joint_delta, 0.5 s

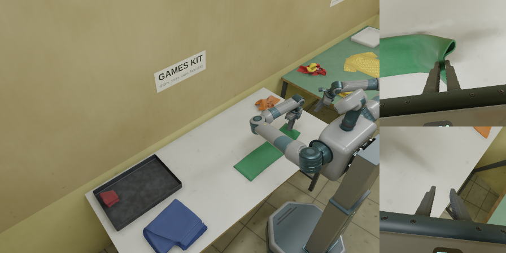R joints 35 94 -48 133 69 -63 15, 448 -482 170, 35 1 -94, 48 -86 17, 38. L joints 76 -7 -85 95 76 -98 101, 454 -179 146, 0 1 -100, 0 -100 -1, 14. Torso joints 755. Base. Camera -313 1221 1625, 59 -40 -70, -61 -79 -6

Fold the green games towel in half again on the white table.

R500500500500500501500500 L533608575638559487523498 B500500500
